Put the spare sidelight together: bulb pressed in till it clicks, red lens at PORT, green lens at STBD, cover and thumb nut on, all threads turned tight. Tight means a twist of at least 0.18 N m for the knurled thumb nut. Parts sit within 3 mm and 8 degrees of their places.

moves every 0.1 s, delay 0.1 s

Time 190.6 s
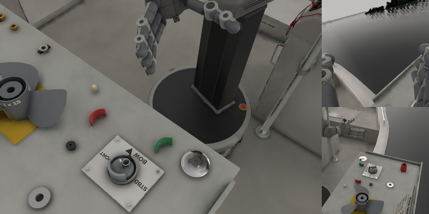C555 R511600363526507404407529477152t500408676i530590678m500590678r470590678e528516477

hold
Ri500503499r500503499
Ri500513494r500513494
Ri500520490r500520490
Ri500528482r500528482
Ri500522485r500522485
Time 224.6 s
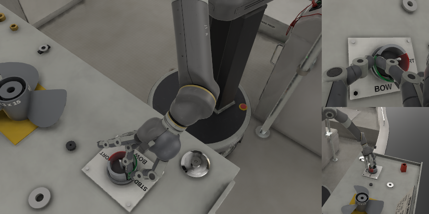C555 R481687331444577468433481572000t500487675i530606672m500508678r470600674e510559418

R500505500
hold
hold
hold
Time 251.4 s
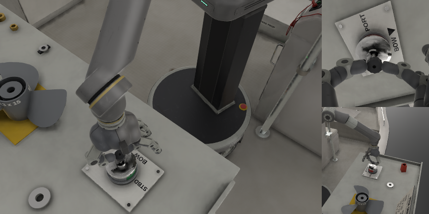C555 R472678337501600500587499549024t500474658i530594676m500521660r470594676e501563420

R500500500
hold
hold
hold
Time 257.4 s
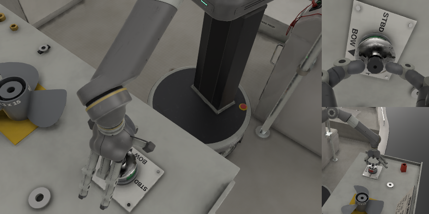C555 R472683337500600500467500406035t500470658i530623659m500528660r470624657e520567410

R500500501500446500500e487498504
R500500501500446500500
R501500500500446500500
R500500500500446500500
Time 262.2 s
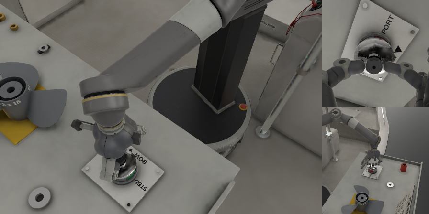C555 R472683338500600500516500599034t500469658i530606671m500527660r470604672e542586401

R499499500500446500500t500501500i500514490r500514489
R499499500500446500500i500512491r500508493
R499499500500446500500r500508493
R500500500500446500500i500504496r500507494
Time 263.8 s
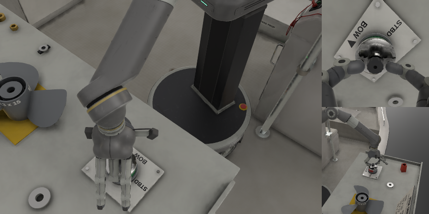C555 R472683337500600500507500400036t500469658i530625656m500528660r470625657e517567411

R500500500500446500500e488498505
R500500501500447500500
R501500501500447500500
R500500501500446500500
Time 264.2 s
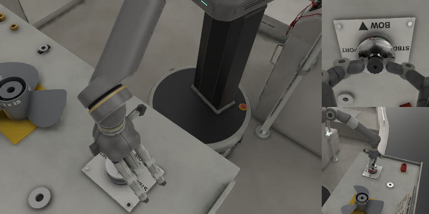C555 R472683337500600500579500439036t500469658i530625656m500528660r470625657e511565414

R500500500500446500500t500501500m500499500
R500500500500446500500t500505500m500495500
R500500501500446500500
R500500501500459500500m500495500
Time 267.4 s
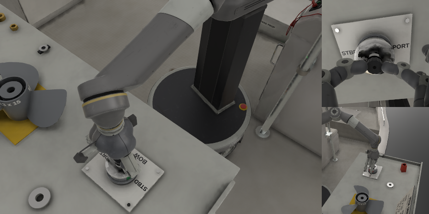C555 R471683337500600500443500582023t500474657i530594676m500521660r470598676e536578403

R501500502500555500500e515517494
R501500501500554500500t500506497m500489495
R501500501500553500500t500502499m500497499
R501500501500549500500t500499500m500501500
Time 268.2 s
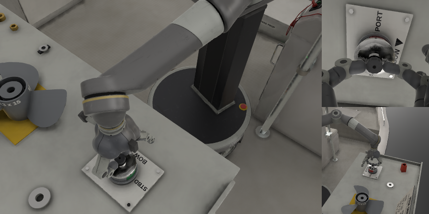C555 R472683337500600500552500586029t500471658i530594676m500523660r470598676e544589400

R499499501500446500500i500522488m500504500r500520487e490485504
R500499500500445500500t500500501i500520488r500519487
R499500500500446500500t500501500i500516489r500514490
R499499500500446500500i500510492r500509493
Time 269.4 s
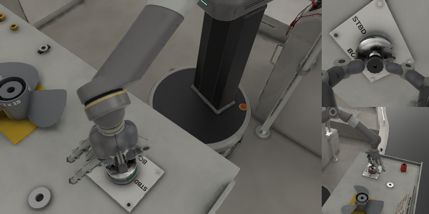C555 R471683337500600500408500462035t500469658i530624657m500528660r470624657e526571407

R501500500500446500500
R500500500500446500500
R500500500500446500500
R500500500500446500500
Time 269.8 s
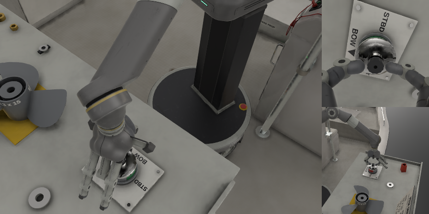C555 R472683337500600500477500403035t500469658i530624657m500528660r470624657e518567411

R500500500500446500500
R500499500500446500500e487497506
R501499501500447500500
R501500501500447500500
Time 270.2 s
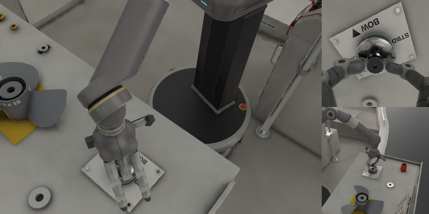C555 R472683337500600500549500413035t500469658i530624657m500528660r470624657e513566413

R500500501500446500500
R499500500500446500500
R500500500500446500500t500503500m500498500e488500505
R500500501500446500500t500505500m500495500
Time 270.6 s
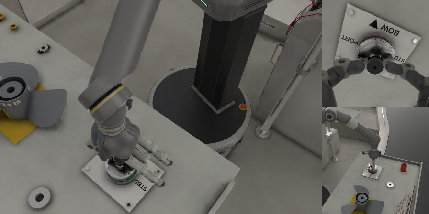C555 R472683337500600500597500478035t500469658i530624657m500528660r470624657e506565416

R500500501500447500500
R499500500500463500500t500504500m500495500
R500500500500485500500t500498500m500495500
Rt500499500m500499500
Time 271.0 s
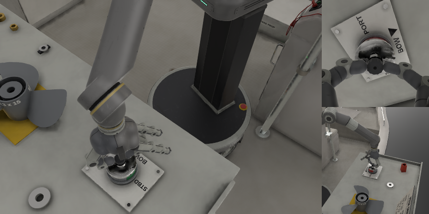C555 R472683337500600500591500542027t500473658i530624657m500523660r470624657e501565418

Rt500503498i500496503m500493497r500496503
Rt500508496i500493506m500489494r500493506
R500500500500517500500t500510495i500492506m500486492r500493506
R500499500500538500500t500509496i500492506m500487493r500492506
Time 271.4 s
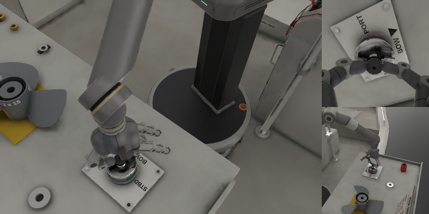C555 R472683337500600500592500539024t500473657i530620661m500521659r470620661e501565419

R500499499500550500500t500510496i500492506m500485493r500492506
R500499499500554500500i500492505m500485494r500492506
R500499500500555500500i500492505r500492505e517501491
R499499500500555500500i500492505r500492505
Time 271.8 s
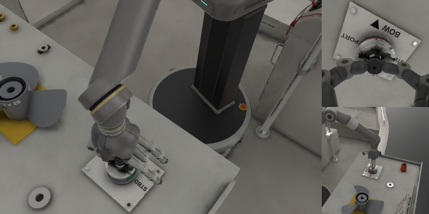C555 R472683337500600500593500464023t500474657i530610668m500521659r470611668e506565416

R499499500500554500500i500492505r500492505
R499500500500554500500i500492505r500492505
R499500500500555500500i500491504m500484492r500492504
R499500500500555500500t500509496i500493504r500495502
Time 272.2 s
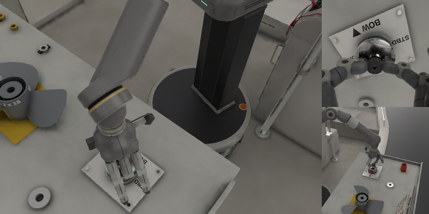C555 R472683337500600500535500406023t500475657i530601673m500521660r470602673e513566413

R499500501500554500500e517505492
R499500501500554500500i500497501r500497501
R499500501500555500500
R499500502500555499500
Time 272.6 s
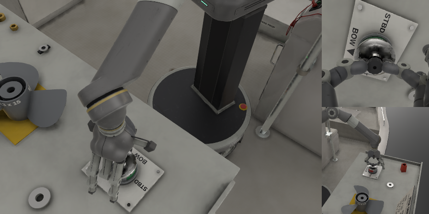C555 R472683337500600500452500412023t500475657i530595676m500521660r470597675e520568410

R499500502500554499500
R499500502500554500500
R499500502500554500500e518510492
R500500502500555500500
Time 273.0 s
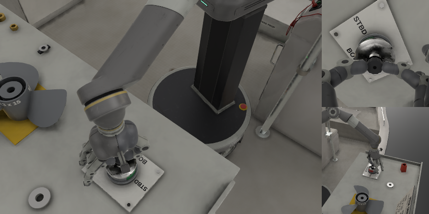C555 R471683337500600500403500477023t500475657i530594676m500521660r470595676e526571407

R500500502500555500500
R500500502500554500500
R500500502500554500500
R501500502500555500500
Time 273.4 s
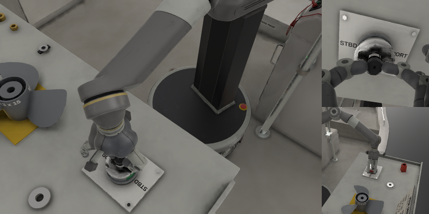C555 R471683337500600500418500558023t500474657i530594676m500521660r470595676e533576404

R501500502500555500500
R501500502500555500500e514515494
R501501502500554500500
R501500501500554500500t500505498m500491496
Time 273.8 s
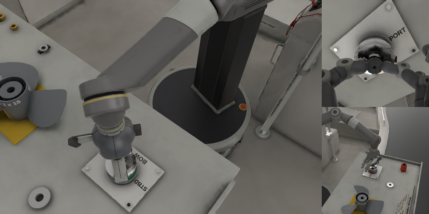C555 R471683337500600500490500599023t500474657i530594676m500521660r470595676e539582402

R501500501500553500500t500501500m500499500
R501501501500545500500t500499500m500501500e510516496
R501501500500525500500t500498500m500503500
R500501500500501500500t500497500m500504500
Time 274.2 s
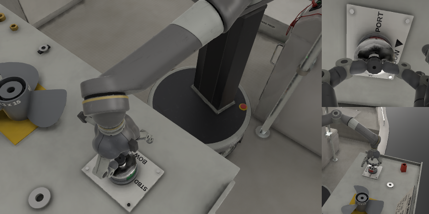C555 R472683337500600500558500582026t500473658i530594676m500522660r470595676e544589400

R500501501500473500500t500495500i500507497m500506500r500507497
R500500501500453500500i500518490r500516491
R499499500500447500500t500498500i500518490m500503500r500517490
R499499500500447500500t500501500i500516490r500516490e489486504
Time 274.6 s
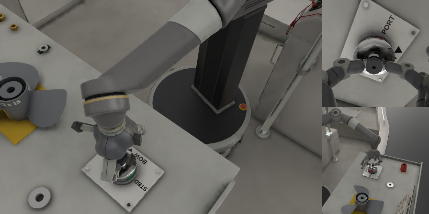C555 R472684337500600500504500600036t500468658i530608669m500528660r470608669e541584401

R499499500500447500500t500501500i500512492r500514490
R500499500500447500500i500510493r500511491
R499499500500447500500i500508494r500508493
R499500500500447499500i500506495
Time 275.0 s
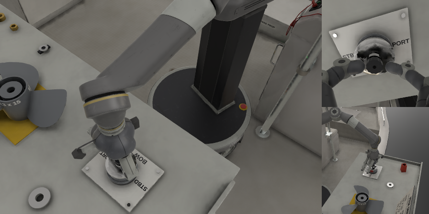C555 R472684337500600500437500578035t500469657i530620661m500528660r470621660e537579403

R500500500500447499500e487489506
R500500500500447500500
R500499500500447500500
R499499500500447500500
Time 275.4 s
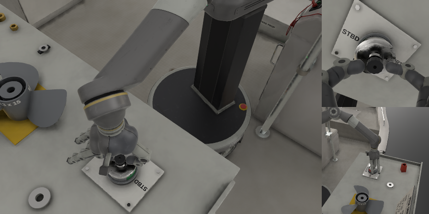C555 R471684337500600500400500507035t500469657i530624657m500528660r470624657e531574405

R500499500500447500500
R501500500500448500500
R501500499500448500500e487494506
R500500500500447499500
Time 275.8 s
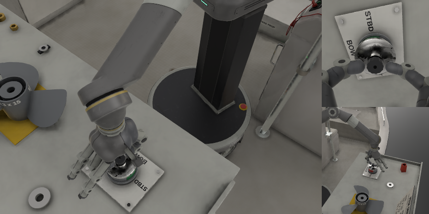C555 R472684337500600500427500431035t500469657i530624657m500528660r470624657e524570408

R500499500500447499500
R500499500500448500500t500505500m500495500
R500500500500447500500e489497505
R501500500500454500500m500495500
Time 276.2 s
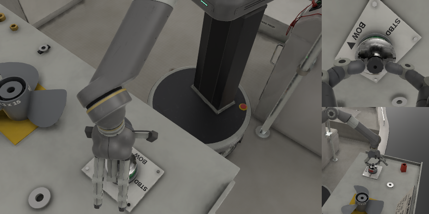C555 R472684337500600500501500400032t500471657i530624657m500526660r470624657e517567411

R500500500500475500500t500503500m500495500
R499499500500493500500t500499500m500499499
R500500500t500502498i500496503m500493496r500497503
Rt500506496i500493506m500487493r500494505
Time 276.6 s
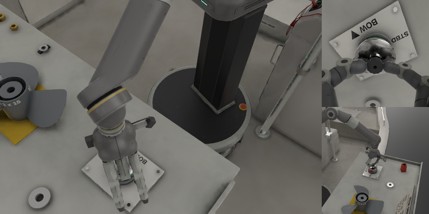C555 R472683337500600500534500406027t500473658i530624657m500523660r470624657e514567412

R500500501500508500500t500509496i500493506m500484492r500492506
R499499501500529500500i500492506m500486493r500492506
R499499501500548500500t500509497i500492506m500485494r500492506
R499499501500556500500i500492506m500484493r500492505
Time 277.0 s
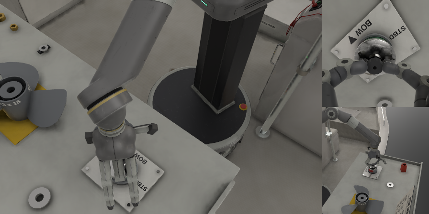C555 R472684337500600500505500400024t500474657i530616664m500522659r470616664e516567412

R499499501500557500500i500492505r500492505
R499500501500556500500t500509496i500492505r500492505
R499500501500556500500i500492505r500493504e518507493
R499500502500556500500i500492505r500493504
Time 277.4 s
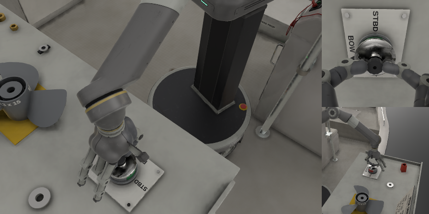C555 R472684337500600500427500432024t500474657i530606670m500521659r470607670e522569409

R499500502500556500500i500492504r500493504
R499500502500556500500
R500500502500554500500r500494503
R500500502500547500500i500496501r500495503
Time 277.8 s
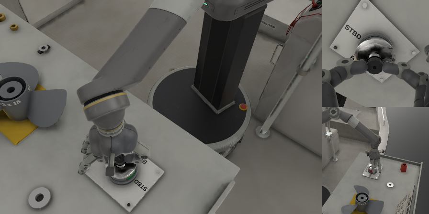C555 R471684337500600500401500512024t500474657i530598675m500521659r470599674e529573406

R500500502500541500500e514510495
R500500502500539500500
R500500501500539500500
R500500502500539500500
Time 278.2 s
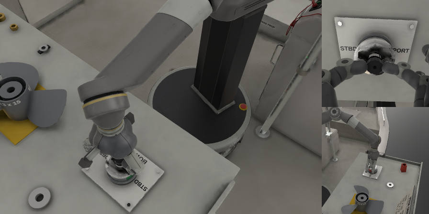C555 R471684337500600500428500569024t500474657i530594676m500521659r470595676e534577403

R501500502500538500500
R501500501500539500500
R500500500500539500500
R500500500500539500500
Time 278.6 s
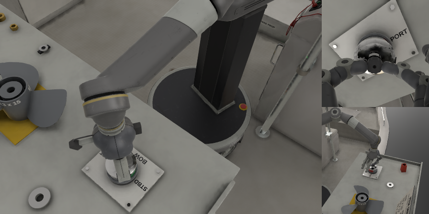C555 R472684337500600500479500598023t500474657i530594676m500520659r470595676e539581402

R500500501500534500500
R500500501500519500500e507508498
hold
hold
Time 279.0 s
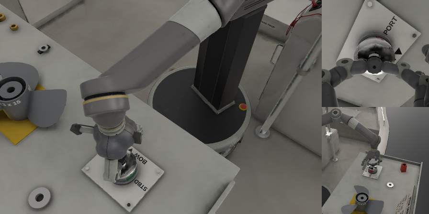C555 R472684337500600500518500598023t500474657i530594676m500520659r470595676e542585401

R500499501t500508496m500487494
Rt500504499m500494498
Rt500499500m500500501
Rt500498500m500502500
Rt500497500m500503500
R499499500t500497500m500504499
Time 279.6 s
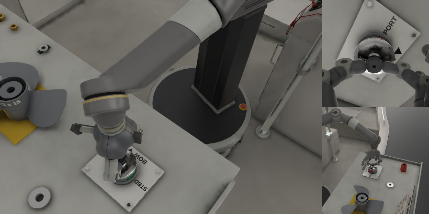C555 R472683337500600500518500598026t500472658i530594676m500522660r470595676e542585401

Rt500493500i500512495m500509500r500511494
Rt500493500i500520489r500517491
Rt500496500i500517490r500520487
Rt500499500i500516489r500516489
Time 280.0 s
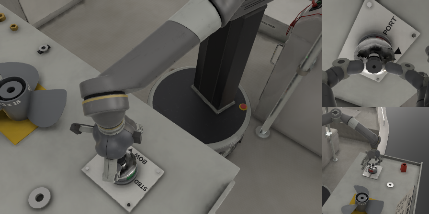C555 R472683337500600500518500598039t500467658i530604672m500529660r470603672e542585401

R500499500i500512491r500514490
R500493500i500511492
R500485501t500496503m500506505r500506495
R501476502497497501500t500492511i500504497m500515517
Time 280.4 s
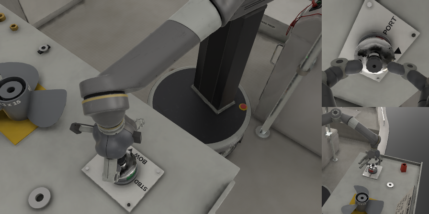C555 R472681337500600500518500598042t500466658i530622659m500531660r470622659e542583401

R503468504494492503500t500478518m500522517r500502498
R505463510490485507500t500474515m500520511
R507463516486480510500t500471509m500525504
R510465522485478511500
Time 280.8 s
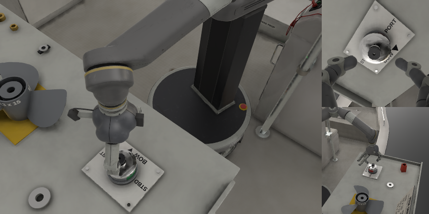C555 R472669339496599490505510599080t500448673i530625657m500552677r470624657e549571406

R511467525486478513500
R511470524487481514500t500496499e519449545
R510473522489484513500t500498499e511456544
R507478518494489509500
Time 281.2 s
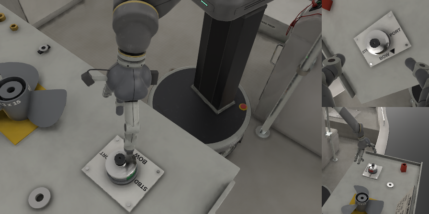C555 R477654348485592464469530590118t500429676i530625657m500570678r470624657e559546425

R504483512497494505500
R502491505
R501497501
hold
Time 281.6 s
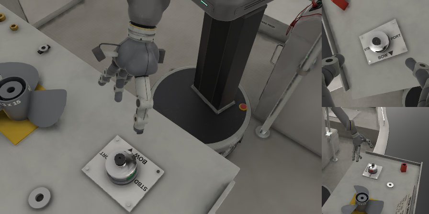C555 R479646354481588456456533584119t500428676i530625657m500570678r470624657e560535436

R500500500
hold
hold
hold
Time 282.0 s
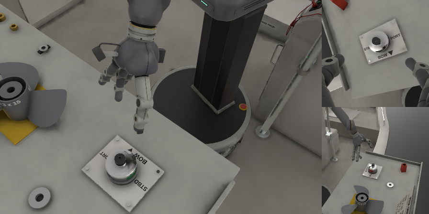C555 R479646354481588456456532584119t500428676i530625657m500570678r470624657e560535436

hold
hold
hold
hold
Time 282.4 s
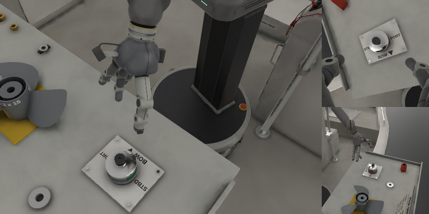C555 R479646354481588456456532584119t500428676i530625657m500570678r470624657e560535436

hold
